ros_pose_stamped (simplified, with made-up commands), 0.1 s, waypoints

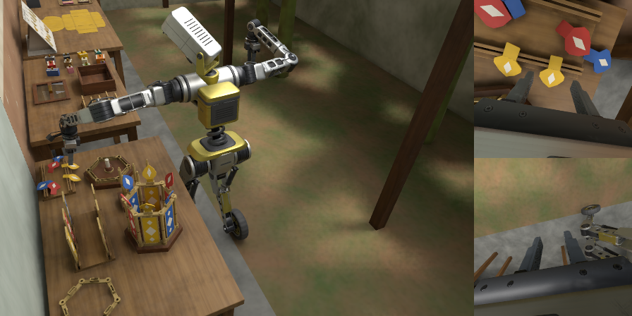R 345 -436 296, 0 0 -100, -100 9 0, 39. L 192 662 68, 1 21 -98, 100 -7 -1, 66. Base. Camera -1370 711 1233, 65 -42 -63, -50 -86 5
right_pose: {position: {x: 0.3445, y: -0.4362, z: 0.2965}, orientation: {x: -0.675, y: 0.738, z: 0.001, w: 0.000}}
right_gripper: {position: 0.0389}
left_pose: {position: {x: 0.1918, y: 0.6616, z: 0.0679}, orientation: {x: -0.728, y: -0.677, z: -0.073, w: 0.073}}
left_gripper: {position: 0.0658}
base: {forward: 0.0000, left: 0.0000, turn_left: 0.000}

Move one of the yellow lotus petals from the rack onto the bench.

right_pose: {position: {x: 0.3448, y: -0.4360, z: 0.2965}, orientation: {x: -0.672, y: 0.740, z: 0.001, w: 0.000}}
left_pose: {position: {x: 0.1911, y: 0.6604, z: 0.0446}, orientation: {x: -0.725, y: -0.680, z: -0.074, w: 0.074}}
